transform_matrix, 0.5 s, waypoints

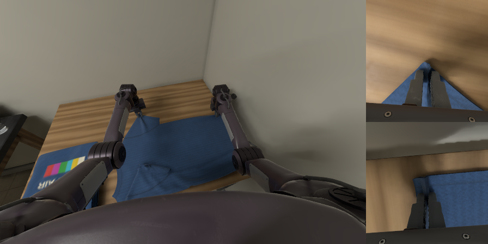R 619 -276 15, 3 -14 -99, -98 -19 0, 4. L 660 233 14, 1 0 -100, 32 -95 0, 11. Base. Head -5 54. Camera 128 -7 646, 58 -5 -81, -9 -100 0
right matrix: 0.190 -0.981 0.032 0.619 -0.971 -0.192 -0.140 -0.276 0.144 -0.004 -0.990 0.015; gripper: 0.004
left matrix: 0.947 0.322 0.006 0.660 0.322 -0.947 0.000 0.233 0.006 0.002 -1.000 0.014; gripper: 0.011
base: 0.000 0.000 0.000
head: -0.088 0.943

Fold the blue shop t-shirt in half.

right matrix: 0.189 -0.982 0.023 0.620 -0.973 -0.190 -0.133 -0.276 0.135 0.003 -0.991 0.012; gripper: 0.005
left matrix: 0.947 0.320 -0.006 0.658 0.320 -0.947 0.005 0.234 -0.004 -0.007 -1.000 0.011; gripper: 0.001
